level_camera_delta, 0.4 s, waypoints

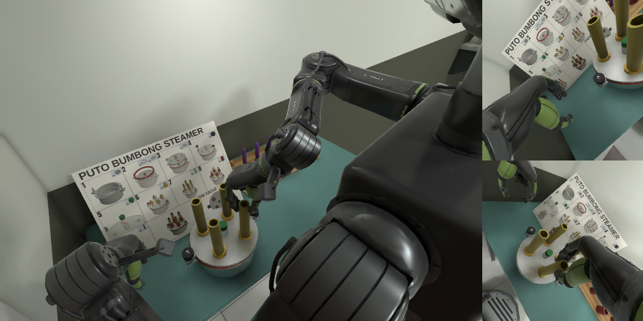R -18 445 386, -1 100 2, -91 -2 42, 18, tips 15 29 124, 24 62 125, 6 63 125, -10 43 56, -22 42 51. L -246 498 260, 0 100 0, 35 0 -94, 41, tips 15 -19 124, 23 -75 125, 6 -75 125, -10 -40 66, -22 -39 60. Base. Camera 1470, -4 62 78, 100 6 0

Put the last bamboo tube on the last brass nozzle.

R500504500500500500485t499510497i499495499m500495498r500499500l500500500 L500500500500500500501t500500500i500501500m500500500r500500500l500501500 B500500500
